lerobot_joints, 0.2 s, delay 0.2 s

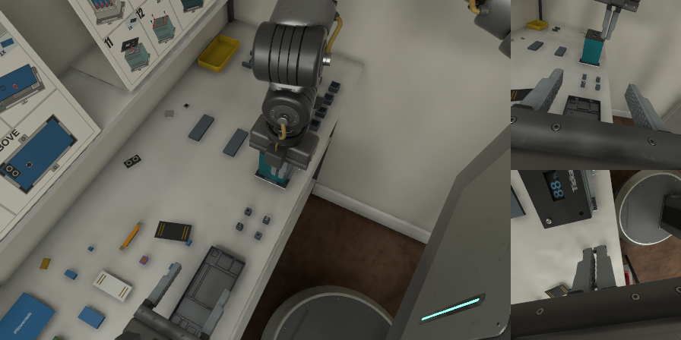R joints 96 16 -112 126 -70 -7 100, 389 -125 985, 0 0 -100, -99 -12 0, 5. L joints 51 59 -104 113 8 26 -135, 381 135 983, 12 -98 -14, -99 -12 0, 84. Torso joints 841. Base. Camera 239 205 1585, 27 -43 -86, -83 -56 2
{"right_j1.pos": 95.9, "right_j2.pos": 16.0, "right_j3.pos": -112.2, "right_j4.pos": 125.5, "right_j5.pos": -70.0, "right_j6.pos": -7.2, "right_j7.pos": 100.0, "right_grip.pos": 4, "left_j1.pos": 51.4, "left_j2.pos": 59.1, "left_j3.pos": -103.6, "left_j4.pos": 113.3, "left_j5.pos": 7.7, "left_j6.pos": 25.9, "left_j7.pos": -135.0, "left_grip.pos": 76, "t1.pos": 841.3, "forward.pos": 0.0, "left.pos": 0.0, "turn_left.pos": 0.0}

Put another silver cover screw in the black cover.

{"right_j1.pos": 97.6, "right_j2.pos": 30.3, "right_j3.pos": -113.7, "right_j4.pos": 127.8, "right_j5.pos": -70.4, "right_j6.pos": -6.8, "right_j7.pos": 88.0, "right_grip.pos": 0, "left_j1.pos": 51.4, "left_j2.pos": 59.1, "left_j3.pos": -103.6, "left_j4.pos": 113.3, "left_j5.pos": 7.7, "left_j6.pos": 25.9, "left_j7.pos": -135.0, "left_grip.pos": 76, "t1.pos": 841.4, "forward.pos": 0.0, "left.pos": 0.0, "turn_left.pos": 0.0}
